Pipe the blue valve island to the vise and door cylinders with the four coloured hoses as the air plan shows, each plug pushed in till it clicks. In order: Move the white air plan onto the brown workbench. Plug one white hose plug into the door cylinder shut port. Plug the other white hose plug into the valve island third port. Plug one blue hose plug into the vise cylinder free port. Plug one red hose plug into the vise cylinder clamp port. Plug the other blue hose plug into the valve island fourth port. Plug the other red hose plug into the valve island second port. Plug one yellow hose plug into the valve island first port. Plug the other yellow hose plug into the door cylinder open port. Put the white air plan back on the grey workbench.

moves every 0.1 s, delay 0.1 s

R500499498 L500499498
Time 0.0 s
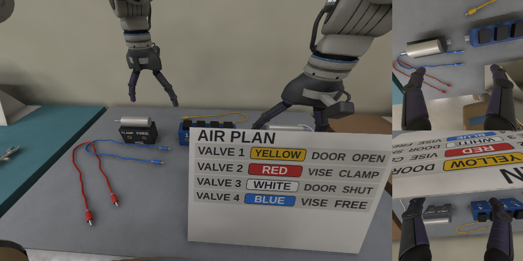C543 R554559310507600494401508514126t500426646i500574647e587489265 L466551345500600504596501473126t500575646i500426647e442490297 E512542

R500497498 L500497498
R500492498e498494501 L500492498e502492498
R500485499e498486501 L499485498e500482496
R500478499e497480501 L499478498e501476496
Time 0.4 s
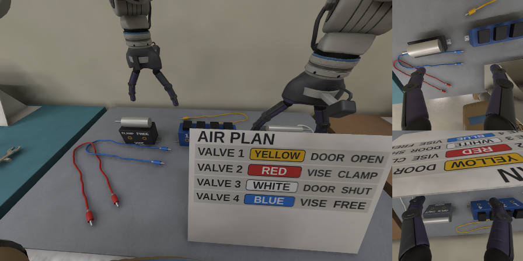C543 R554559311507600494401508514126t500426646i500574647e586489265 L466551345500600504596501473126t500575646i500426647e442489295 E512542

R500474498e496478500 L500474497e504476495
R500470498e494476499 L500470498e506475494
R500474498e495478500 L500474499e504477496
R499478499e497480501 L500478499e502479499
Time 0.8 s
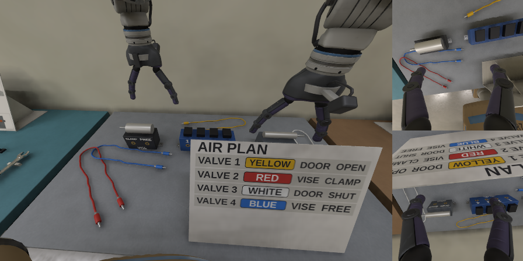C542 R554558312507600494401508514126t500426646i500574647e585489265 L466549346500600504596501473126t500575646i500426647e443488294 E512542

R499478499e497480501 L500478499e502480500
R500476499e497479501 L500476498e503481501
R500477498e498479501 L500477498e503481502
R500478498e498479501 L500477498e503481502
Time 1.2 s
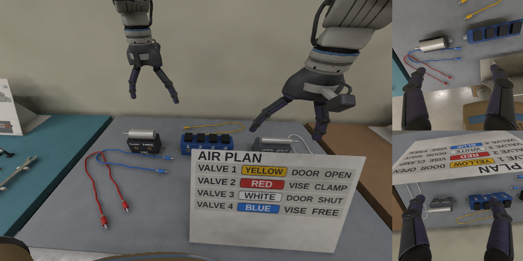C542 R554558312507600494401508514126t500426646i500574647e585490266 L467549347500600504596501473126t500575646i500426647e444488294 E512542

R500478499e498479501 L500477499e503481502
R500478499e498480502 L500478498e503481502
R500481498e500482502 L499482498e501481502
R500486498e501485503 L499487498e499485504
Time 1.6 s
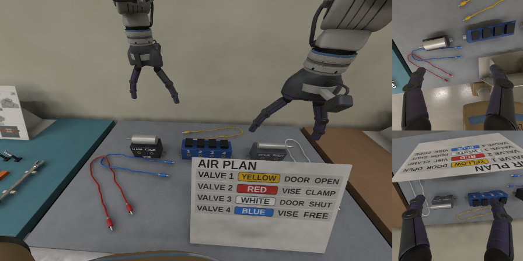C542 R555558313507600494401508514126t500426646i500574647e585489266 L467550347500600504596501473126t500575646i500426647e444488295 E512542

L500493499e500494504
hold
hold
hold
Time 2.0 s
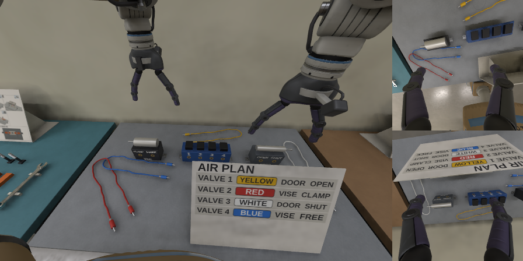C543 R555560313507600494401508514126t500426646i500574647e586490267 L467551348500600504596501473126t500575646i500426647e443488295 E512542

L499498497
hold
hold
hold
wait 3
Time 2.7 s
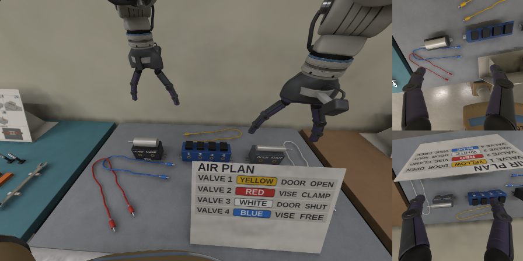C542 R555560313507600494401508514126t500426646i500574647e586489267 L467551347500600504596501473126t500575646i500426647e443488295 E512542

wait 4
B501493497
B502480493
R504499498 B503466488
B504454483
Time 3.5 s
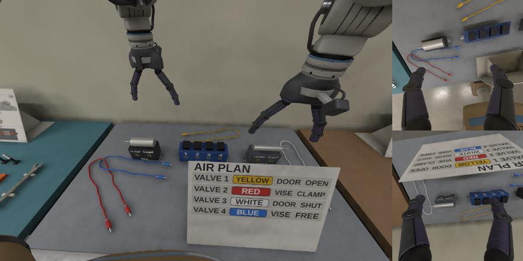C543 R556559313508600494401509514126t500426646i500574647e586489267 L468551347501600504596500473126t500575646i500426647e443488295 E512542

B505445480
B505441478
B505442478
B504447480
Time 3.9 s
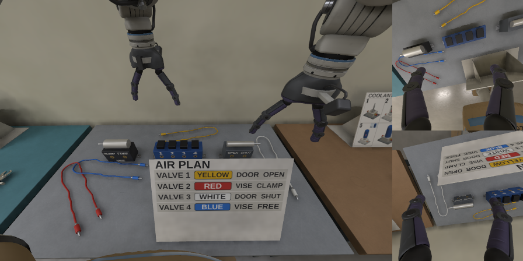C543 R554560313507600494401508514126t500426646i500574647e585489267 L466551347500600504596501473126t500575646i500426647e442488295 E512542

B504456484
B503467488
B502482493
hold
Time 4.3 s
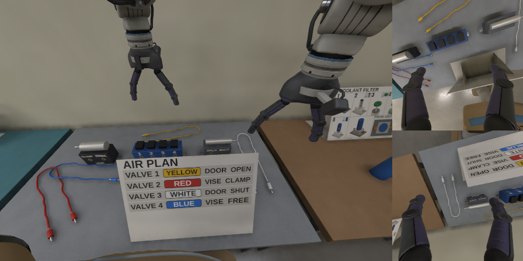C542 R554560313507600494401508514126t500426646i500574647e583489267 L466551347500600504596501473126t500575646i500426647e441488295 E512542

hold
hold
hold
hold
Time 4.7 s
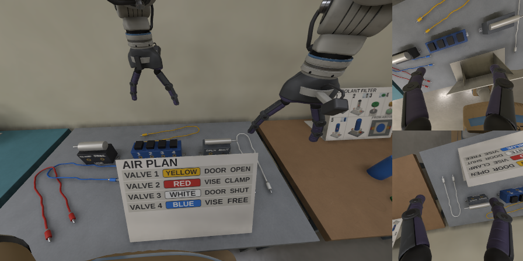C542 R555560313507600494401508514126t500426646i500574647e586489267 L467551347500600504596501473126t500575646i500426647e443488295 E512542

hold
hold
hold
R487497493499491503500t500507500i500493500e497496497
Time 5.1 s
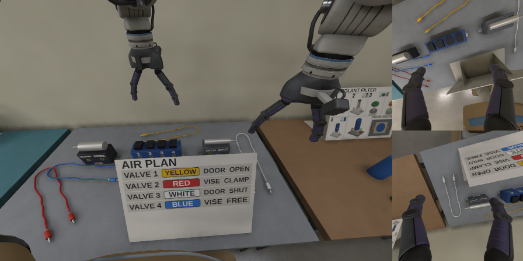C542 R555560313507600494401508514126t500426646i500574647e586489267 L467551347500600504596501473126t500575646i500426647e443488295 E512542

R476496488498480506500t500512500i500488500e495492492
R471495489498470510500t500511500i500489500e494491492
R469495494499464513500t500509499i500490499e495497497
R468496499501460515500t500507500i500489500
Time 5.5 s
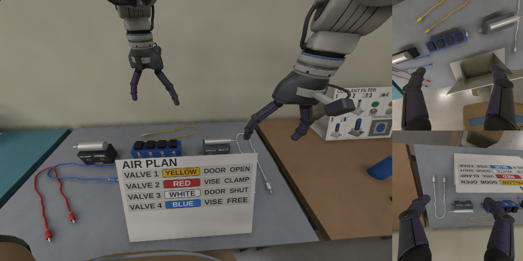C542 R541558309495600493405493468102t500440646i500559647e584486264 L467551347500600504596501473126t500575646i500426647e443488295 E512542

R467499502502460516500t500506500i500489500
R465502502504460517500t500506500i500488500
R462505502506461518500t500506500i500489498
R460509501508462519500t500507500i500489493
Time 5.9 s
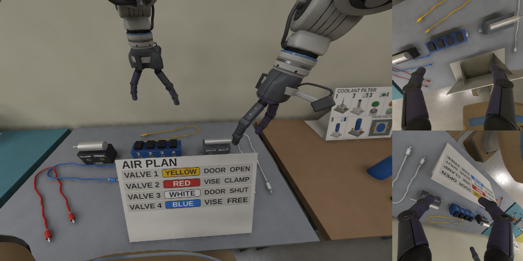C543 R528559309479597491437479425083t500447646i500547646e583490268 L467551347500600504596501473126t500575646i500426647e443488295 E512542

R457514501509463519500t500508500i500488487
R454523502511463520500t500508498i500488486
R454529501512466520500t500508495i500489490
R463530499511473517500t500508492i500489496
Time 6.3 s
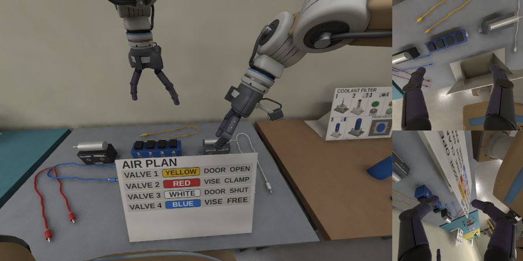C543 R508569310457589487495483402055t500458643i500530631e581500277 L467551347500600504596501473126t500575646i500426647e443488295 E512542

R476525497508482512500t500509489i500492499
R488515497505491507500t500511489
R497504498t500509492
Rt500507496
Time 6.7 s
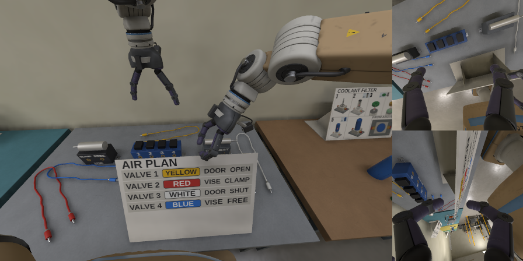C543 R504575309451586486509489401036t500470631i500523631e580506281 L467551347500600504596501473126t500575646i500426647e443488295 E512542

Rt500506499
Rt500505500
Rt500501500i500493497
Rt500502500i500499500
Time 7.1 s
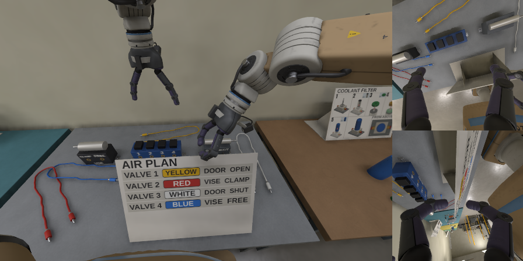C543 R504575309451586486508489401029t500475630i500520630e581506281 L467551347500600504596501473126t500575646i500426647e443488295 E512542

R501498497i500501500
hold
hold
hold
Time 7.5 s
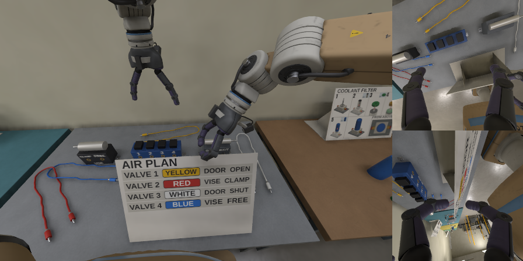C543 R504575309451586487508489401029t500476630i500523630e581506281 L467551347500600504596501473126t500575646i500426647e443488295 E512542

R495504498
R489509496
R486511495
R486511495500501500500
